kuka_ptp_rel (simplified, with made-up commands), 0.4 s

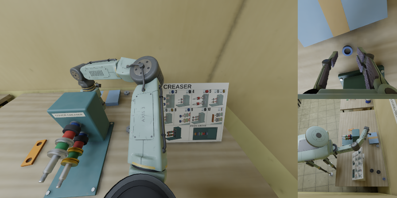R joints 19 119 -107 86 121 -78 -97, 751 213 46, 0 0 -100, -41 -91 0, 54. Torso joints 614. Base. Head -12 40. Camera 239 -17 504, 75 -15 -64, -20 -98 0

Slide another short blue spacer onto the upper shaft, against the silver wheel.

PTP_REL {A1 -0.02, A2 -0.27, A3 -0.12, A4 0.14, A5 -0.28, A6 0.23, A7 0.13}
